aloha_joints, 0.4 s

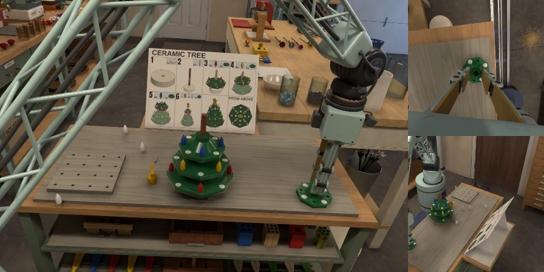R joints 64 36 89 0 54 40, 397 -745 71, 0 0 -100, -97 24 0, 39. Torso joints 5. Camera -282 -390 613, 85 -3 -52, 0 -100 6
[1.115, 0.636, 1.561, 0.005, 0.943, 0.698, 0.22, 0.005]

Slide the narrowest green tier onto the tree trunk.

[1.112, 0.615, 1.554, 0.005, 0.971, 0.701, 0.17, 0.005]
